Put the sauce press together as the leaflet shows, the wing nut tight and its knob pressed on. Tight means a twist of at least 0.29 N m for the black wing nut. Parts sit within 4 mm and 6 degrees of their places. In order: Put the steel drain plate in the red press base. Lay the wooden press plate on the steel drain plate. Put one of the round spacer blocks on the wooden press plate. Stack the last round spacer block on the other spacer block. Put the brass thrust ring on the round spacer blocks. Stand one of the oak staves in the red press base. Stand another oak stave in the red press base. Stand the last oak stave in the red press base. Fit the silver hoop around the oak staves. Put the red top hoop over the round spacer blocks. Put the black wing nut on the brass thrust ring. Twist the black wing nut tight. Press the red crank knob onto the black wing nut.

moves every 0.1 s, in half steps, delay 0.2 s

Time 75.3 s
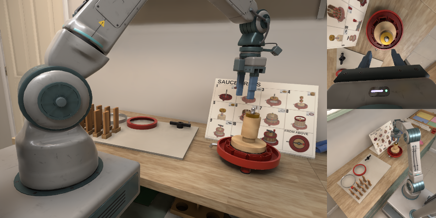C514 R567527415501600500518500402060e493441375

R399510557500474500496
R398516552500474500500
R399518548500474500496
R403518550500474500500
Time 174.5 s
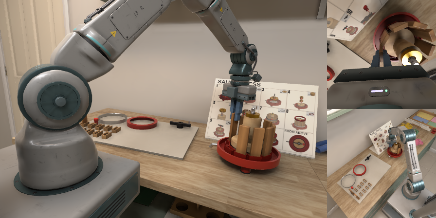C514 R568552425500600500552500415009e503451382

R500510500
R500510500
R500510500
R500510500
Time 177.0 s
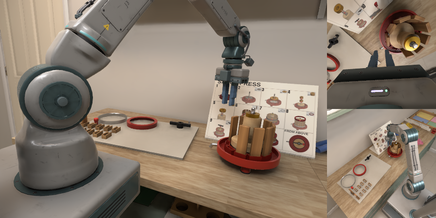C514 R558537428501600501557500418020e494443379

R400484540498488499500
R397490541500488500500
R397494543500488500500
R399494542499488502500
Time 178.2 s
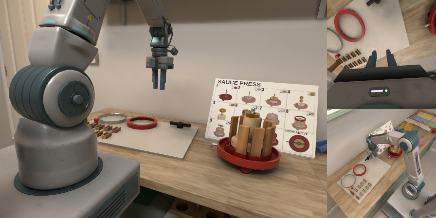C514 R492530454501600500577499436028e466432379

R391504535502488501500
R394500532500488500500
R399498531500488500500
R394500532500488500500
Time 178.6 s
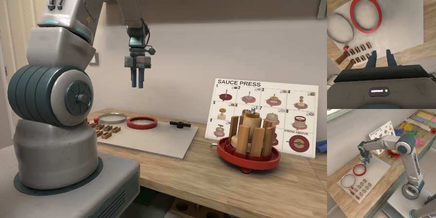C514 R469530461500600500582500443028e459433383

R390504531499488502500
R392512531499488502500
R396518533500488500500
R397522531502488501500
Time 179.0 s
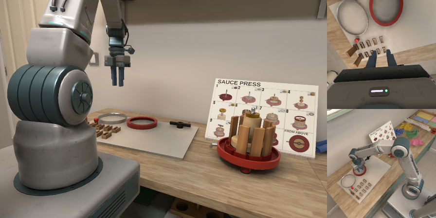C514 R446530468500600500587500451028e453435389

R397526529502488501500
R400532528500488500500e469534547
R408542524500488500500
R423552521502490501500
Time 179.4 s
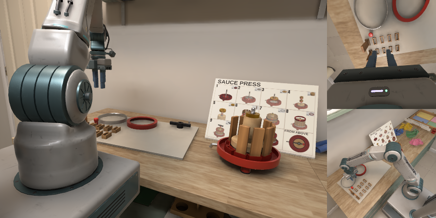C514 R424535475500600500591500459028e446440398

R442556514502492501500
R466548506
R485536501
R496518499
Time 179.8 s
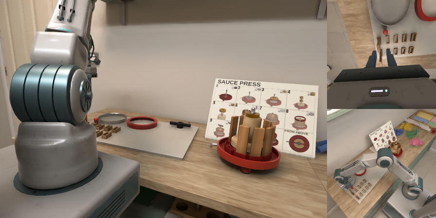C514 R406546479501600500594499466028e439449407

R498508499
R500502500
hold
hold
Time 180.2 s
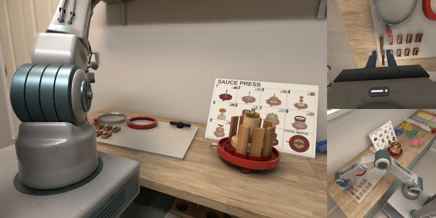C514 R404551480501600500594500466028e438451409

hold
hold
R501512498
R499526496
R499534496
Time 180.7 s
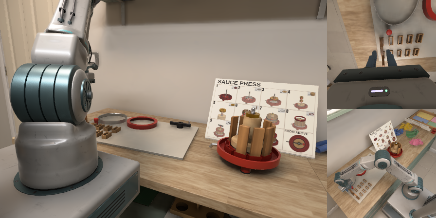C514 R404551480500600501594500466028e438451409

R501534498
R503532499
R504528499
R503516499
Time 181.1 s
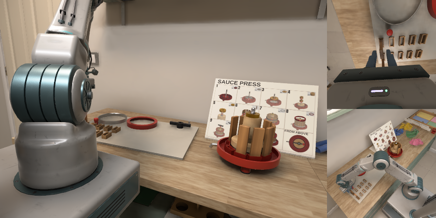C514 R404558479501600500594500466028e437453411

hold
R500500500
R502500501500500500472
hold
hold
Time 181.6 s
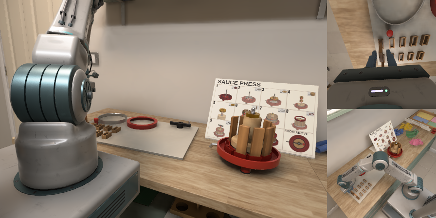C514 R405561479500600500594500466028e437454412

hold
R501500498
hold
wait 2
R501478498
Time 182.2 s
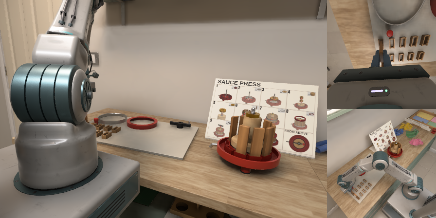C514 R405561479500600501594500466009e437454412

R501454498
R512438496500496500500
R527436490500494500500
R551440486498494499500
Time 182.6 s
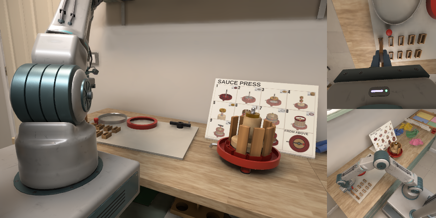C514 R405555479500600501594500467009e437452410

R574446481498492499500
R592456476499490502500
R601464475500490500500
R604470472500490500500
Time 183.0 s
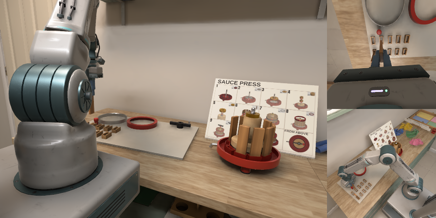C514 R418543475500600500596500472009e444444403

R603474469500490500500
R605480470498490499500
R609484471498490499500
R610488469500490500500
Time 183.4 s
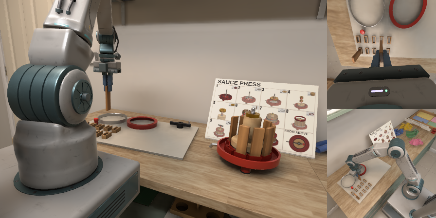C514 R440536469500600501598500480009e453437393

R610488467500490500500
R607492464501490498500
R603494463499490497500
R601494462498492499500
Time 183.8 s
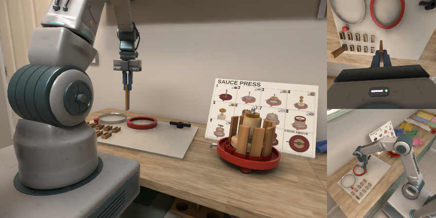C514 R464534462500600500599500487009e461434385

R600494460500492500500
R603496459500490500500
R603494457500490500500
R605492457500490500500
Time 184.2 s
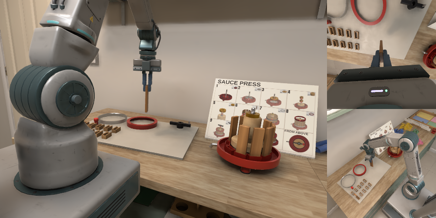C514 R486533454500600500600500494009e467432379

R604492455500490500500
R601492452501490498500
R596492448501490498500
R593492445498490499500e531502477
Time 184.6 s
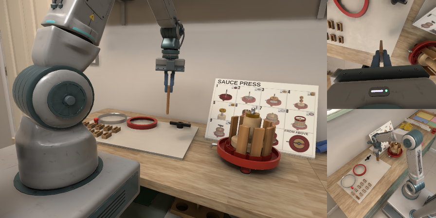C514 R508531444499600500600500502009e473432374

R589496441498490499500
R589500437500490500500
R587504434500490500500
R587510434500492500500
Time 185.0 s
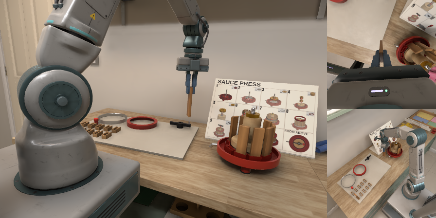C514 R528530432500600500600500510009e479432370

R588518439500492500500
R586526438501490498500
R582536437499490497500
R569546445498490499500
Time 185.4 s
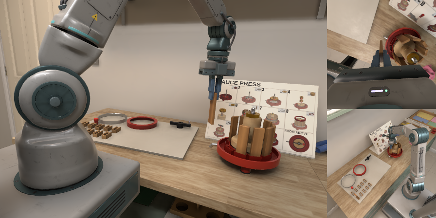C514 R547533418499600500599500517009e487434366

R555552457500492500500
R532548475
R512538489
R501522496
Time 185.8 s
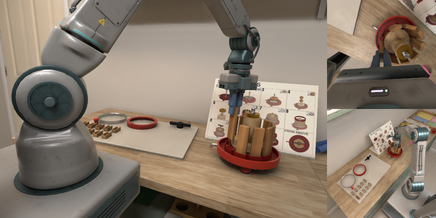C514 R561543407499600500597500523009e497439364

hold
R498500499
hold
hold
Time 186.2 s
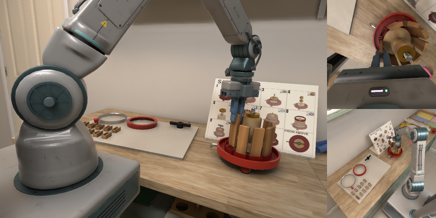C514 R561547406500600500597500523009e500441365

R500500500
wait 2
R500502500
R497506501
R497510501
R499512502
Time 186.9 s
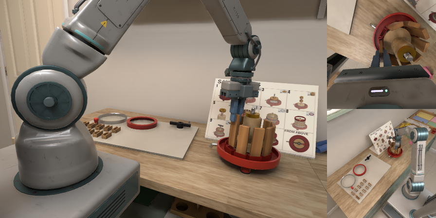C514 R561547406500600500597500523009e500441365

R500512500
R500512500
R498512499
R501512498
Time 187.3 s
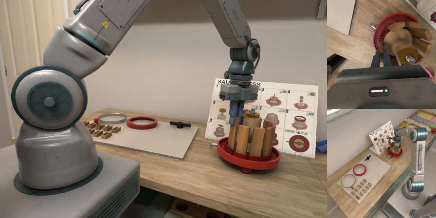C514 R561550407500600500597500523009e501442365

R501512498
R501510498
R500510500
R500510500
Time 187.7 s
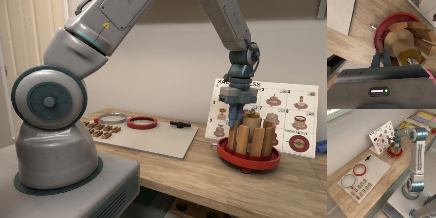C514 R561552407500600501597500523009e502443366

R500510500
R500508500
R500506500
R500504500
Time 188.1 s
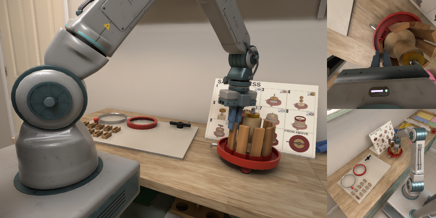C514 R561555407500600500597500523009e502443366

hold
hold
R500500500
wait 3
R500500500500500500515
R500500500500500500510
hold
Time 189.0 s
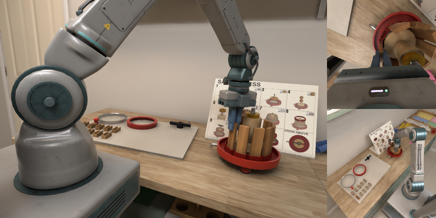C514 R561555407500600500597500523009e502444366

hold
R500492500
R500470500
R495448503
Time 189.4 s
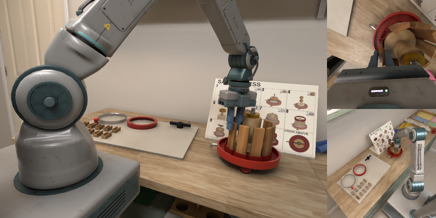C514 R560555407500600500597500523019e502444366

R485436506
R473434516500504500500
R457440534500506500500
R441450550500508500500
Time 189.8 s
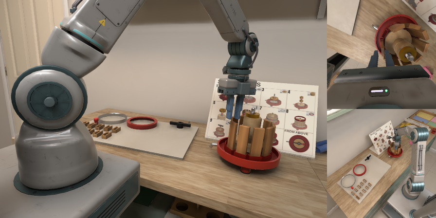C514 R559544408500600501597500523019e498440365

R429462560500510500500
R421470564500510500505
R414478566499510502500
R411482565499510502500
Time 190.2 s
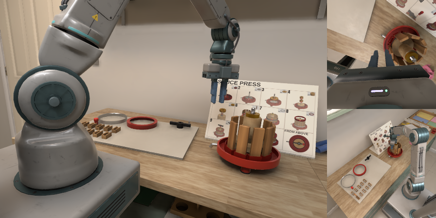C514 R545534419501600501599499516019e488435366

R411488565500510500500
R407492564500510500500
R405496563500510500500
R402498560500510500500
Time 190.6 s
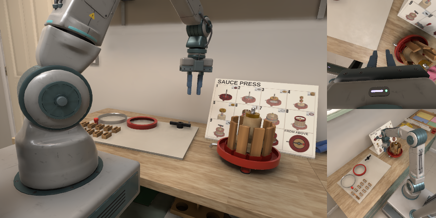C514 R526530433501600500600499509024e479432369

R397500556499510502500
R394500551499510502504
R394500545500510500500
R394500538502510501500
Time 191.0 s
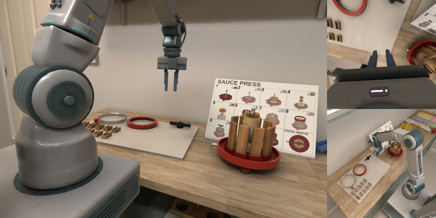C514 R504530446500600500600500501026e473431374

R394504532502510501500
R393506529500510500500
R393504529500510500500
R394502528500510500500
